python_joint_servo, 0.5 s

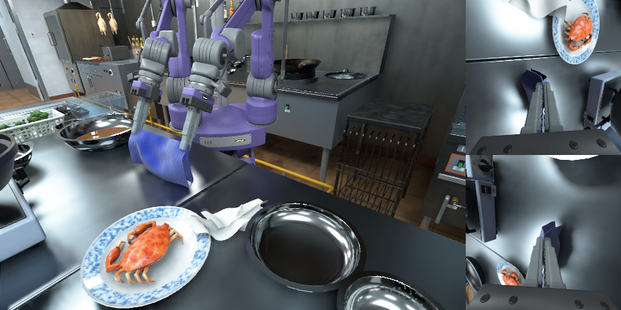R joints 2 -25 106 -22 57 -44, 320 -265 920, 39 -33 -86, -65 56 -51, 2. L joints -27 7 107 4 52 -107, 460 -102 920, 39 -33 -86, 65 -56 51, 2. Torso joints 238. Camera 1032 0 1181, -89 3 -46, 5 100 -5
right.servo_j([0.039, -0.430, 1.855, -0.377, 1.000, -0.761])
right.gripper.move(0.002)
left.servo_j([-0.466, 0.124, 1.870, 0.075, 0.900, -1.870])
left.gripper.move(0.002)
torso.move(0.238)

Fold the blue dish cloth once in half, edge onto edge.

right.servo_j([0.093, -0.277, 2.034, -0.084, 1.272, -0.937])
right.gripper.move(0.000)
left.servo_j([-0.475, 0.248, 1.963, -0.046, 1.260, -1.804])
left.gripper.move(0.000)
